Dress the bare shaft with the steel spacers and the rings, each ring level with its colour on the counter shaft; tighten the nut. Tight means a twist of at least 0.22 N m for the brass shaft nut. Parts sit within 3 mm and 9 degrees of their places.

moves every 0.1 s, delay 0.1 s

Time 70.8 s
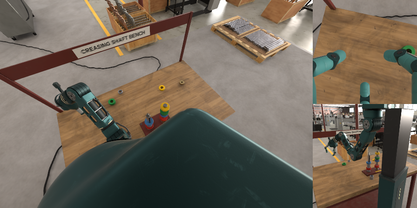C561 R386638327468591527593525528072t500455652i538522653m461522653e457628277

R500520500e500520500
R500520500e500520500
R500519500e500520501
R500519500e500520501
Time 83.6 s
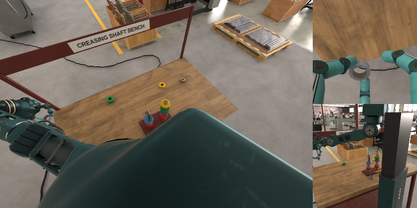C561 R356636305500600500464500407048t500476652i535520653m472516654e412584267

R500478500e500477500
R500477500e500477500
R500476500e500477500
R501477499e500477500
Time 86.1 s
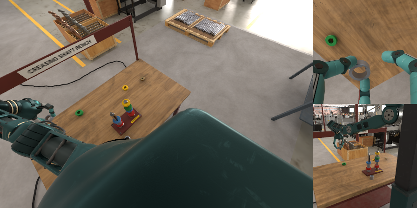C561 R356638305500600500464500407048t500476652i535520653m472516654e409584267

B436505424
B439505428
B444504434
B450503442
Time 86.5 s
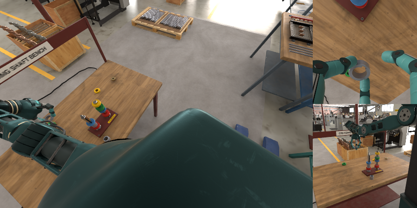C561 R356637305500600500464500407048t500476652i535520653m472516654e408584267

B458503451
B466502460
R497501500 B475501472
B485501485
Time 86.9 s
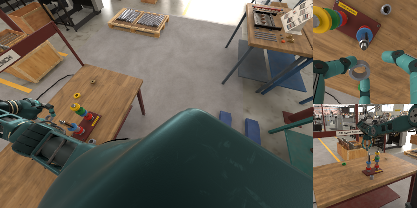C561 R356637306500600500464500407048t500476652i535520653m472516654e410584268

R497501499
hold
hold
hold
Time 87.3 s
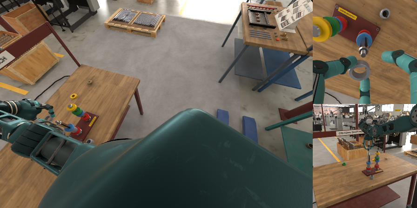C561 R356637305500600500464500407048t500476652i535520653m472516654e412584267

hold
hold
hold
hold
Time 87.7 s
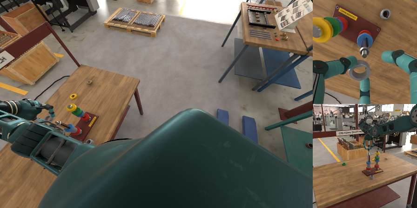C561 R356637305500600500464500407048t500476652i535520653m472516654e412584267

hold
B500500500
hold
hold
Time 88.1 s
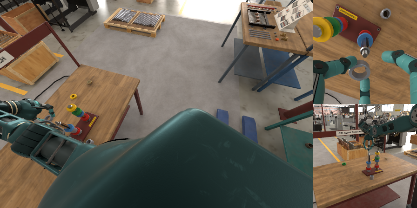C561 R356638305500600500464500407048t500476652i535520653m472516654e412584267

hold
hold
R501500500500499500500
R503500499499497501500
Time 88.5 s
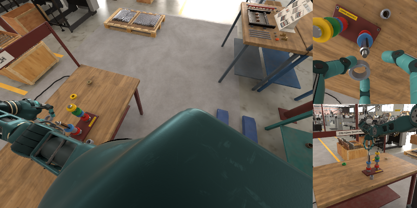C561 R356637305500600500464500407048t500476652i535520653m472516654e412584267

R506501499498495501500
R509504498498493501500
R509508498498491502500
R508513498497490502500
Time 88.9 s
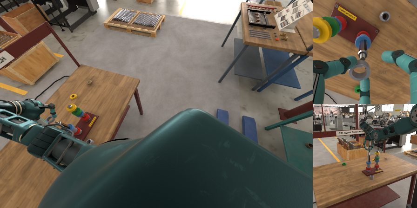C561 R359639304498600498472497404048t500476652i535520653m472516654e415591267

R505517499498493501500
R501519500
R500518500
R500516500
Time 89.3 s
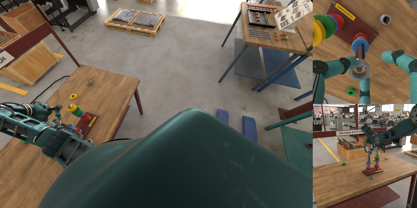C561 R360646304497600495480495402048t500476652i535520653m472516654e419599267

R500512500
R500509500
R500509500
R501510500
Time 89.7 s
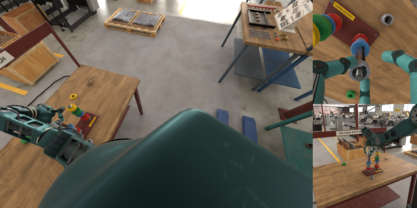C561 R360651304497600495480495402048t500476651i535520653m472516654e420600267

R502509500502500502500
R502509499504501505500
R503512498509501510500
R503518497513501514500
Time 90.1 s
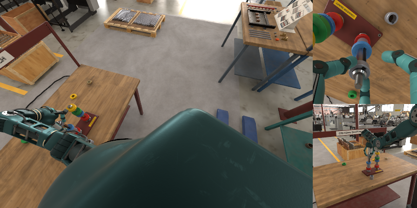C561 R360655304492600500480498402048t500476651i535520653m472516654e423604265

R504524497516501518500
R504527497518502520500
R503527497515501517500
R502524498510501512500
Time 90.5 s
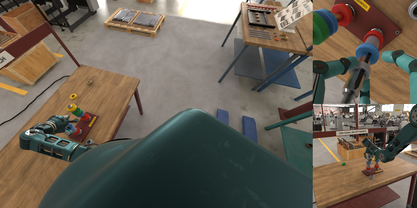C561 R360665304466591523476516404048t500477651i535520653m472516654e437622257

R502519499505500506500
R501513499
R501507499
R501503499
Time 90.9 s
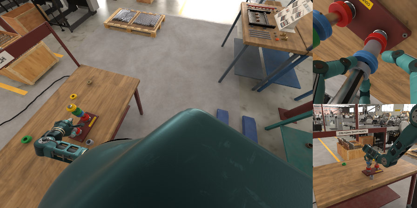C561 R360672303459586529474520405048t500477651i535520653m472516654e443628253

hold
hold
R502500499t500498501m511493496
R504498497t500499500m504498499
R507495495m499500500
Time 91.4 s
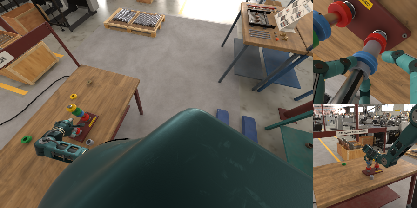C561 R360672303459586529474520405048t500476652i535520653m472516654e443628253

R511490493t500501499i501501500m498501500
R514481490498500496500t500499500i502501500m498501500
R514472488494500492500t500491501i505503500m494503500
R508463489490501486500t500485501i509505500m492505499
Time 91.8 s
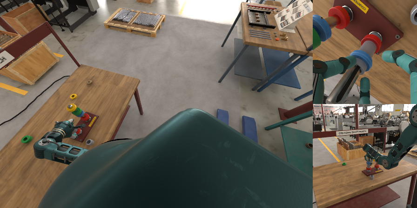C561 R364668300461588528475520405051t500475651i536521653m471517654e446630252

R500456492487501482500t500481501i512507500m489506499
R491453496487500484500t500486500
R485456500490499488500t500492500i504502500m495503499
R479466503497500498500i499500499
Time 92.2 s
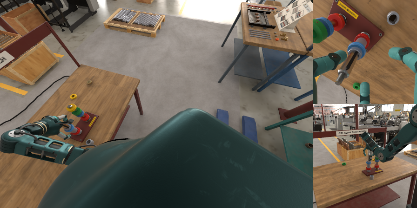C561 R366650296481597513477509403080t500455653i547527653m460523653e433619256

R475476505503500508500i497498499
R474491505506500514500i497498500
R473503507507499516500i497498500
R475518508505499513500i496498500
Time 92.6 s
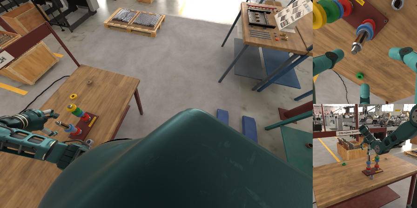C561 R356640298475596514477508403082t500452653i546526652m458524653e425611258

R479527508503500510500
R486526507501500506500
R493519505
R498510503
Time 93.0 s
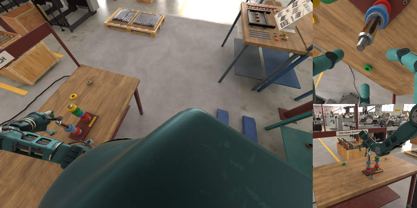C561 R347649301461590519476510403080t500452653i542524652m458524653e427613257

hold
hold
hold
hold
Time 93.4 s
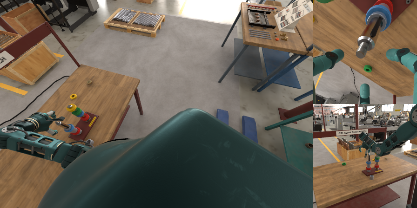C561 R346652302460590519476510403080t500452653i542524652m458524653e427613258

B506500504
B515500511
B526500518
B537501525
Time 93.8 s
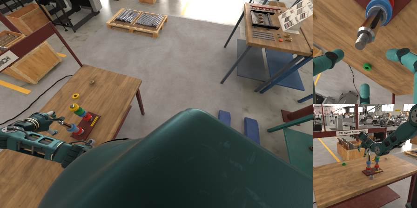C561 R345651302460590519476510403080t500452653i542524652m458524653e426614259

R496503502 B546501531
R496502501 B554502536
B560502541
R499500499 B565502545
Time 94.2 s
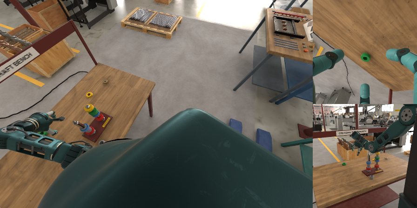C561 R346651302460590519476510403080t500452653i542524652m458524653e430613257

B566503546
B567503548
B566503546
B563502542
